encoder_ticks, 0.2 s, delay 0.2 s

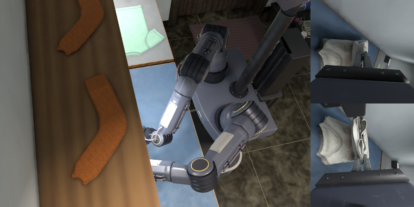R joints -53 78 -16 76 -67 58 62, 555 65 141, 66 -47 -59, 22 -63 74, 8. L joints 26 67 37 70 -13 29 13, 681 108 138, 41 -63 -66, 22 -63 74, 8. Torso joints 577. Base. Camera 624 553 1450, -18 -41 -90, -96 27 7
1444,2930,1866,2917,1288,2705,2755,8,2349,2811,2472,2844,1902,2375,2198,8,577,0,0,2048

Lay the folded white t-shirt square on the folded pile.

1436,2958,1867,2892,1294,2727,2749,7,2382,2831,2500,2845,1908,2375,2166,4,577,0,0,2048
